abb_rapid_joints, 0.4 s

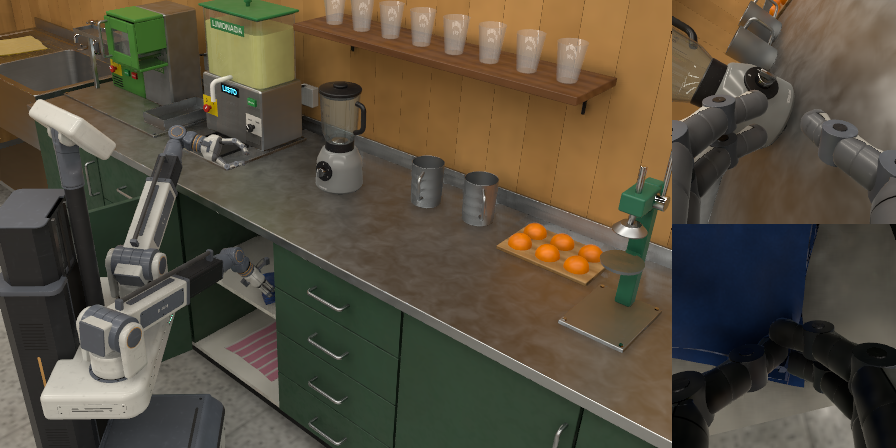R joints -61 82 168 -19 -51 126, 446 423 544, 48 34 -81, 56 -83 -1, 0, tips 0 -6 143, 12 0 143, -12 7 146. L joints 79 120 85 84 -101 -30, 364 528 1032, 94 -30 -18, -30 -45 -84, 20, tips 0 19 146, 12 -18 146, -12 -18 146. Torso joints 317. Camera 628 -1809 2073, 2 87 -49, 100 -2 1
T_ROB_R: MoveAbsJ [-61.3,81.8,168.2,-19.5,-50.6,125.9], vmax, fine, tool0;
T_ROB_R: g_MoveTo 0.0;
T_ROB_R: Set_thumb [0.0,-6.4,142.5];
T_ROB_R: Set_index [11.5,-0.3,142.6];
T_ROB_R: Set_middle [-11.5,6.9,145.6];
T_ROB_L: MoveAbsJ [78.8,119.6,84.9,84.4,-100.8,-30.4], vmax, fine, tool0;
T_ROB_L: g_MoveTo 19.8;
T_ROB_L: Set_thumb [0.0,19.1,145.6];
T_ROB_L: Set_index [11.5,-17.9,146.5];
T_ROB_L: Set_middle [-11.5,-17.8,146.2];
Set_torso [317.3];

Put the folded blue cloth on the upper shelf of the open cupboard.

T_ROB_R: MoveAbsJ [-61.5,82.2,159.0,-17.9,-50.2,122.6], vmax, fine, tool0;
T_ROB_R: Set_thumb [0.0,8.5,134.5];
T_ROB_R: Set_index [11.5,-8.0,138.6];
T_ROB_R: Set_middle [-11.5,-8.3,138.2];
T_ROB_L: g_MoveTo 19.9;
T_ROB_L: Set_thumb [0.0,19.6,145.7];
T_ROB_L: Set_index [11.5,-18.2,146.1];
T_ROB_L: Set_middle [-11.5,-18.6,146.7];
